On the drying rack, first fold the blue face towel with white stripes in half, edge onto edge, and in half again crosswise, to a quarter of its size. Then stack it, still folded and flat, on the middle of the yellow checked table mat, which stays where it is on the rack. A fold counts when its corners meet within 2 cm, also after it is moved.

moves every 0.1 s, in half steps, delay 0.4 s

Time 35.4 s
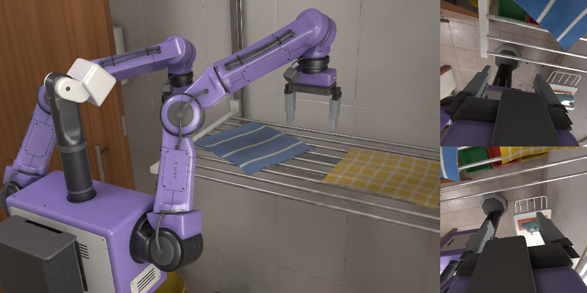C525 R549615525500600500587500451094e476600510 L469638583500600500587500451094e390603563

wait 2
R500502500498498501500
R500508503497498502500
R501514504495494504500
R503522508494492505500e505500496
R503528510491490509500e510498493
R501534512490486510500e511498492
R502538513488484511500e513498493
R500542517485480511500e514500492
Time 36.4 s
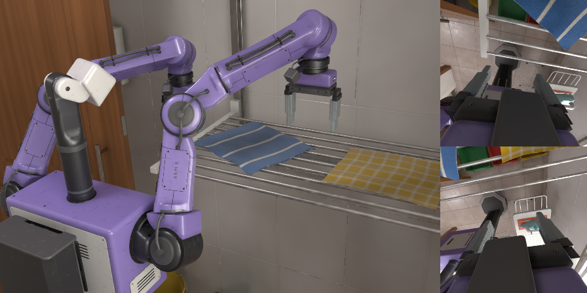C525 R549617525499600498588500453094e477600511 L469638583500600500587500451094e390603563

R500546520484476512500e517500493
R496550525483472510500e517500493
R495552528481468511500e517500490
R492552533480464510500e519500489
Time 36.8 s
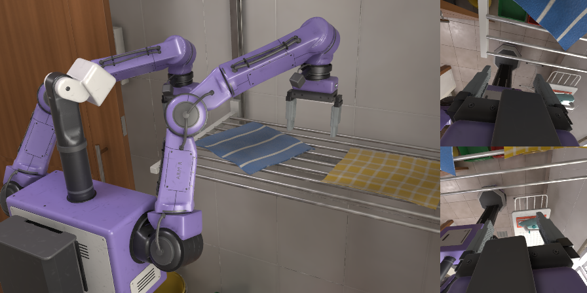C525 R550622527493599492591503460094e479599509 L469638583500600500587500451094e390602563

R490552537481458508500e521500488
R489554540484446509500e523500484
R493560542488428514500e529500479
R502574543492398520500e542500472
